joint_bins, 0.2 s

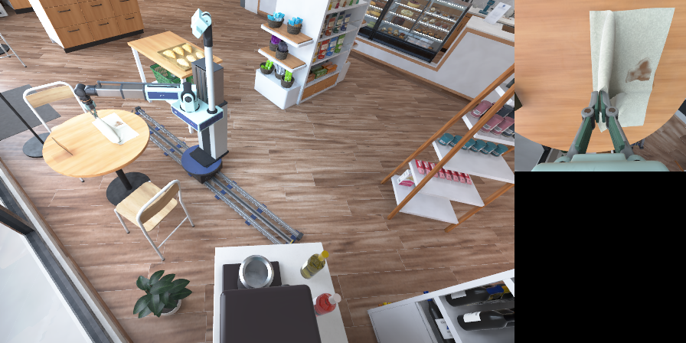R joints 37 94 131 138 0 -94 53, 630 -438 149, 0 0 -100, -100 0 0, 2. Torso joints 586. Base. Camera 1005 1376 1411, -53 -33 -78, -64 76 11

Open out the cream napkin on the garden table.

122 127 139 139 128 129 134 0 128 128 128 128
